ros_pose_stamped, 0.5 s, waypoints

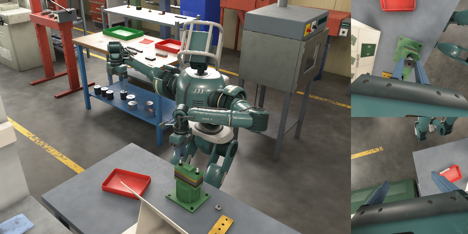R 308 -330 1165, 0 0 -100, 0 100 0, 110. L 408 186 1021, 1 0 -100, -99 -13 -1, 28. Base. Camera 1287 913 1867, -66 -57 -50, -65 76 0
right_pose: {position: {x: 0.3081, y: -0.3304, z: 1.1647}, orientation: {x: 0.000, y: 1.000, z: 0.000, w: 0.000}}
right_gripper: {position: 0.1100}
left_pose: {position: {x: 0.4079, y: 0.1857, z: 1.0211}, orientation: {x: -0.752, y: 0.659, z: -0.003, w: 0.002}}
left_gripper: {position: 0.0282}
base: {forward: 0.0000, left: 0.0000, turn_left: 0.000}

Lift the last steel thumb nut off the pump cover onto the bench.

right_pose: {position: {x: 0.3083, y: -0.3304, z: 1.1647}, orientation: {x: 0.000, y: 1.000, z: 0.000, w: 0.000}}
left_pose: {position: {x: 0.4013, y: 0.1762, z: 1.0353}, orientation: {x: -0.648, y: 0.762, z: -0.002, w: -0.001}}
left_gripper: {position: 0.0000}
base: {forward: 0.0001, left: 0.0000, turn_left: 0.000}
